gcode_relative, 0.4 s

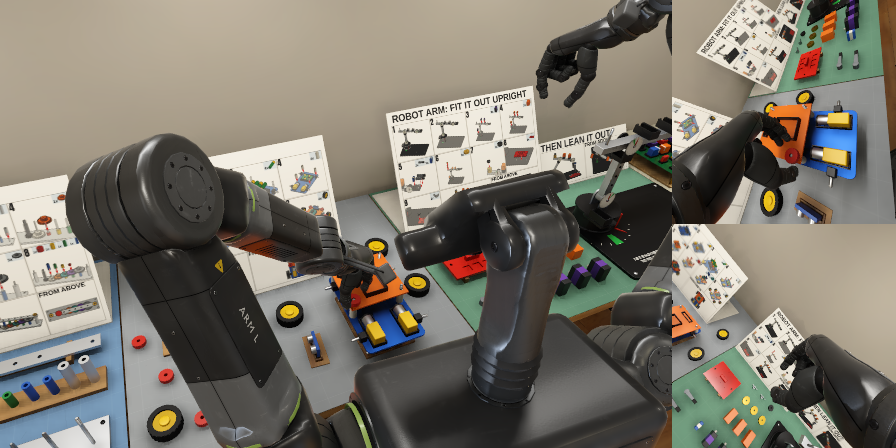R 461 -351 409, 0 0 -100, 91 42 0, 17, tips 15 24 124, 15 69 126, 6 44 74, -10 40 66, -21 40 59. L 380 43 114, 0 0 -100, -70 72 0, 39, tips 14 -20 125, 24 -73 125, 7 -74 126, -10 -40 66, -22 -39 59. Base. Camera -156 249 758, 73 -23 -64, -30 -95 0

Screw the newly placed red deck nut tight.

T1 G91 G1 X0.0 Y0.0 Z0.0 A0.0 B0.0 C0.0 S17.9
T2 G91 G1 X1.0 Y-0.4 Z0.2 A-0.3 B-0.2 C25.7 S38.9
